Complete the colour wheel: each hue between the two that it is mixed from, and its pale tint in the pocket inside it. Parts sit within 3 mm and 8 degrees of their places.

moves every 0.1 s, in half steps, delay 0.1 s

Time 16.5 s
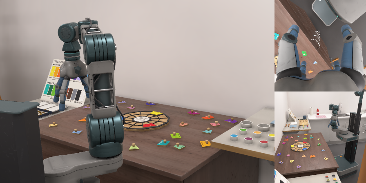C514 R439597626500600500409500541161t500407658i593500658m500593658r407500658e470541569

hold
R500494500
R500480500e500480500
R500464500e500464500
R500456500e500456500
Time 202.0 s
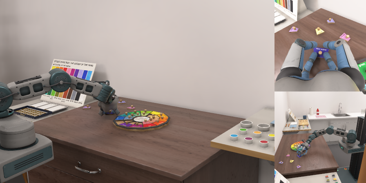C514 R455650781497553585572560465037t500474658i526500657m500530658r470500658e410590689

R500490502486500500500t500497500i503500500
R498498502478502501500e494484517
R500496502470502502500t500497500i504500500m500500499r500500499
R498494502462504503500i503500500m500501500r499500500
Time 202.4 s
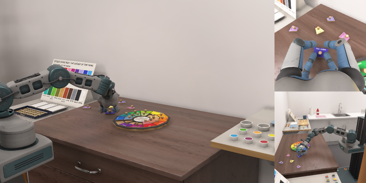C514 R455648781497562578571556458041t500471658i529500657m500530658r470500658e409586691

R501492504456504502500t500497500i504500500m500503500r497500500
R501494504450506501500r498500500
R500494502448506501500t500497500i503500500m500503500r497500500
R501496504448506501500m500502500e507494562
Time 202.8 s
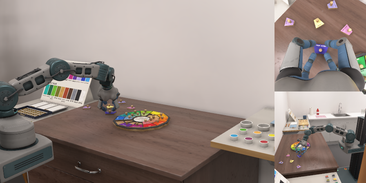C514 R455648781498584554569541440046t500468658i533500657m500533658r468500658e407579699

R501496504448506501500
R501496504449508499500m500501500r499500500
R501494506455506498500
R499498504462504499500
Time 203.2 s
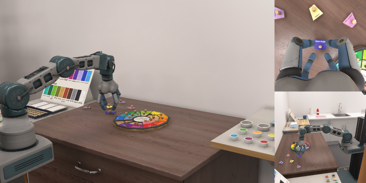C514 R455647781499598521566517426050t500466658i534500657m500534658r466500658e410579712

R501500504469504498500
R501500504480504499500e506556540
R496500503486502500500
hold
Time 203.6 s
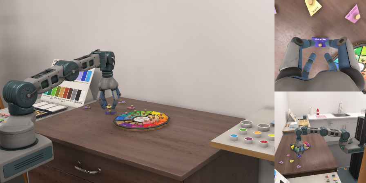C514 R455646781500600502563502423050t500466658i534500657m500534658r466500658e412586722

hold
hold
R500498500
hold
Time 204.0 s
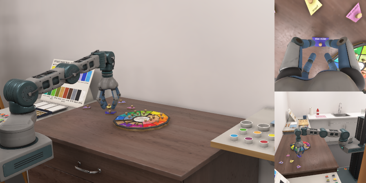C514 R455647781500600500564500423050t500466658i534500657m500534658r466500658e413589724

hold
R500518502500502498500
R503536506500506498500t500506500i494500500m500494500r506500500
R501540506t500512500i488500500m500488500r512500500
R502528502t500512500i488500500m500488500r512500500
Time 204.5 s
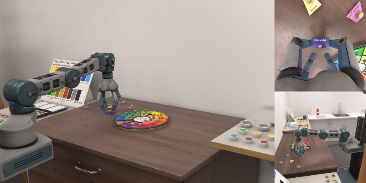C514 R455650782500600500562500422048t500467658i533500657m500534658r466500658e413596724

R502516498t500513500i488500500m500487500r513500500
R500508500t500513500i488500500m500487500r513500500
Rt500502499i497500499m500497499r503500499
R500504500t500505497i491500496m500492496r508500496
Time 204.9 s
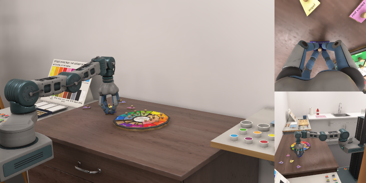C514 R456654782501600500561500421016t500483658i519500658m500518658r482500658e414600725

R500502500t500509495i486500493m500486493r514500493
R500498500t500512496i484500493m500484493r516500493
R500486500t500508497i489500495m500488495r512500495
R502476498500496500500i489500495m500488494r512500494
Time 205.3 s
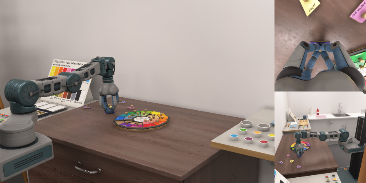C514 R456655782500600500561500421008t500487656i513500656m500513656r487500656e414600725

R504464487500482500500t500508496i488500494
R508458473500462502500m500487493r513500493
R516460455500440502500t500509496m500486493r514500493e510446468
R524468440500420500500t500509495i487500493m500486492e516468459
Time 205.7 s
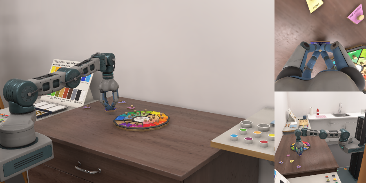C514 R457648780500600500572500430007t500487657i513500656m500513657r487500657e413592723

R534482425500408500500e523480450
R538490412500400502500r514500492e533486445
R539498402498398502500
R538498400498396502500
